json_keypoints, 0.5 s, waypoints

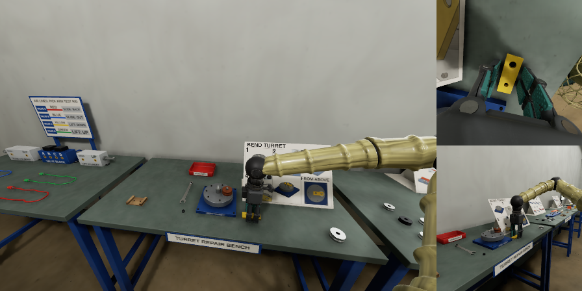R 547 -320 20, 1 -1 -100, -90 44 -1, 44. Base. Camera 138 -30 533, 88 -29 -37, -32 -95 0
{"arm": {"points": [545.7, -318.9, 139.8, 575.5, -333.7, 20.1, 518.0, -305.7, 19.5]}, "base": [0.0, 0.0, 0.000]}

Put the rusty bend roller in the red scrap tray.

{"arm": {"points": [558.7, -313.0, 194.4, 595.9, -330.2, 74.4, 522.3, -294.3, 74.4]}, "base": [0.2, 0.0, 0.000]}
